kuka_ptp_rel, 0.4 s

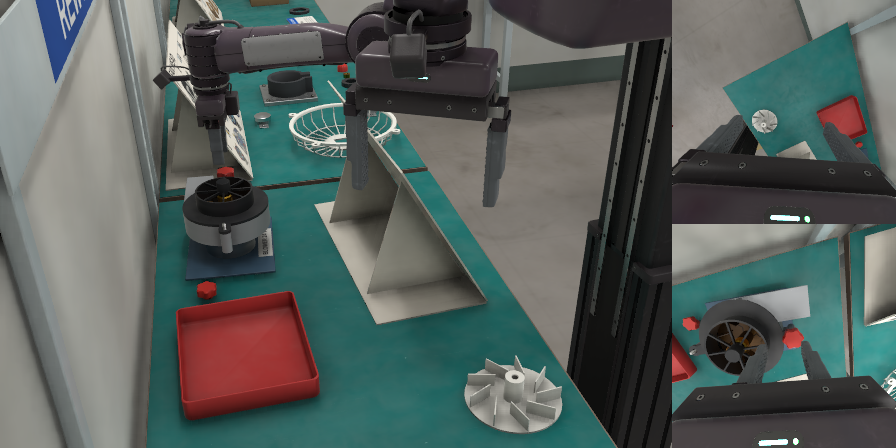R joints 26 9 26 61 64 -87 102, 470 -485 945, 0 1 -100, -23 -97 -1, 46. L joints 130 62 -124 136 -79 14 -145, 344 236 1208, 0 0 -100, 82 -57 0, 110. Torso joints 945. Base. Camera 562 795 1514, -20 -84 -50, -97 26 -4

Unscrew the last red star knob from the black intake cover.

R: PTP_REL {A1 4.56, A2 -2.05, A3 8.70, A4 -4.30, A5 4.16, A6 8.58, A7 12.25}
L: PTP_REL {A1 0.07, A2 0.06, A3 0.05, A4 0.19, A5 -0.04, A6 0.01, A7 0.14}
